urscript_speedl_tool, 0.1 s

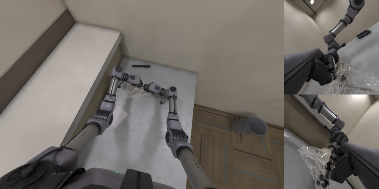R 32 755 345, -59 73 35, -66 -68 30, 22, tips 15 28 124, 22 66 125, 5 63 124, -12 43 55, -28 40 51. L -14 712 344, 43 90 -7, -89 44 15, 0, tips 15 -36 124, 21 -49 125, 5 -46 125, -12 -43 56, -28 -40 51. Base. Camera 810, 0 93 36, 100 0 0

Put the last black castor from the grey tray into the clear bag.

speedl(in_tool([-0.003, 0.007, 0.017, 0.00, 0.00, 0.00]), a=5) # right
rq_move(236) # right
set_thumb([0.000, 0.000, 0.000]) # right
set_index([0.000, 0.000, 0.000]) # right
set_middle([0.000, 0.000, 0.000]) # right
set_ring([0.000, 0.000, 0.000]) # right
set_little([0.000, 0.000, 0.000]) # right
speedl(in_tool([0.000, 0.000, 0.000, 0.00, 0.00, 0.00]), a=5) # left
rq_move(255) # left
set_thumb([0.000, 0.000, 0.000]) # left
set_index([0.000, 0.000, 0.000]) # left
set_middle([0.000, 0.000, 0.000]) # left
set_ring([0.000, 0.000, 0.000]) # left
set_little([0.000, 0.000, 0.000]) # left
set_base([0.000, 0.000, 0.00])
